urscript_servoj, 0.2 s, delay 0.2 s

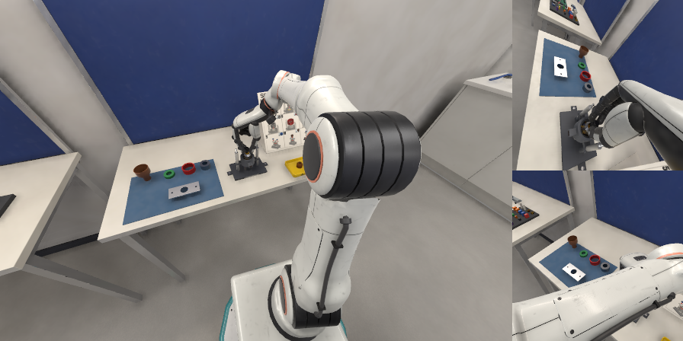R joints 11 8 97 16 77 -104, 598 29 131, 0 0 -100, 54 84 0, 12, tips 21 47 177, 34 79 179, 9 83 178, -14 57 94, -30 55 85. Torso joints 364. Camera 20 136 592, 68 -17 -72, -25 -97 0
servoj([0.1953, 0.1338, 1.6947, 0.2854, 1.3493, -1.8139])
rq_move(232)
set_thumb([0.021, 0.047, 0.177])
set_index([0.034, 0.079, 0.179])
set_middle([0.009, 0.083, 0.178])
set_ring([-0.014, 0.057, 0.094])
set_little([-0.030, 0.055, 0.085])
set_torso([0.364])

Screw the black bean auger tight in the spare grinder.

servoj([0.1717, 0.0523, 1.7920, 0.3138, 1.1497, -1.5292])
rq_move(255)
set_thumb([0.025, 0.086, 0.162])
set_index([0.030, 0.064, 0.172])
set_middle([0.008, 0.066, 0.170])
set_ring([-0.014, 0.057, 0.088])
set_little([-0.029, 0.057, 0.079])
